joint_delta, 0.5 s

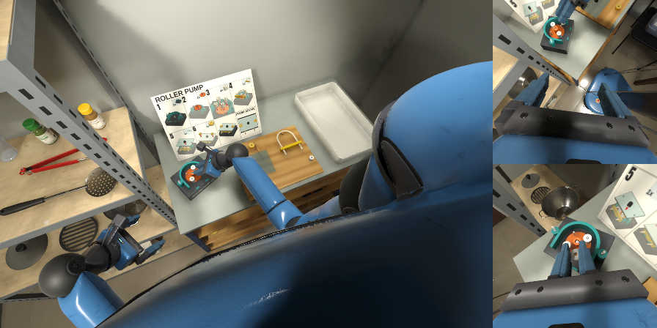R joints -5 -1 91 37 -62 123, 525 -56 117, 42 57 -70, 80 -60 0, 18. L joints 14 -23 141 33 -102 107, 335 155 255, 32 -48 -82, -92 -36 -15, 94. Torso joints 845. Camera 87 -31 912, 41 -22 -88, -48 -88 0

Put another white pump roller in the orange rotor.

R478578394531485429482 L500499500500500500500
